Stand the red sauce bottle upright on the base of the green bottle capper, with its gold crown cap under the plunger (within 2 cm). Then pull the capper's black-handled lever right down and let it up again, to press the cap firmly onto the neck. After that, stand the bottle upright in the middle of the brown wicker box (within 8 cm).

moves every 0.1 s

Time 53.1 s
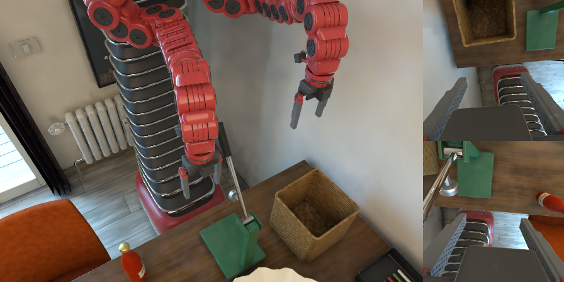C548 R490693378500600500414500449080e480624427 L563672421500600500414500449080e554610469

R499499501 L499499501
R494503496498501500500 L499499501
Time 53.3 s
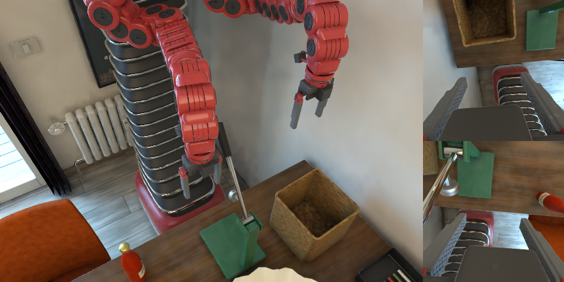C548 R490693378500600500414500449080e480624427 L563672421500600500414500449080e554610469

R487509490496504501500
R482513487495505501500
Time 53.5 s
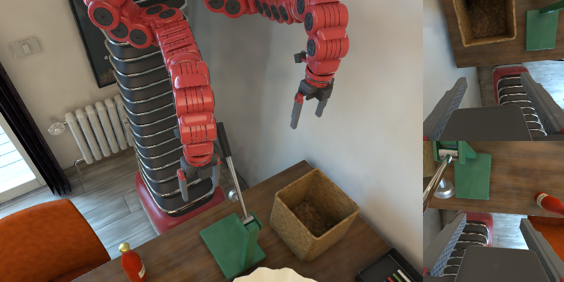C548 R489695376500600498413499451080e479625427 L563672421500600500414500449080e554610469

R481513487494506501500
R482511488495506500500e490524497 Le500499498
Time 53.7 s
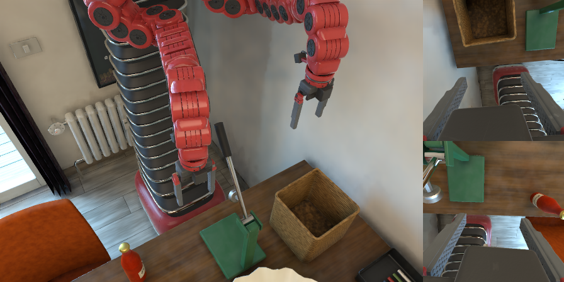C548 R485697374499600495411497454080e478627426 L563672421500600500414500449080e554610469

R485510488495505500500e486537494
R486510489495504501500e480545491
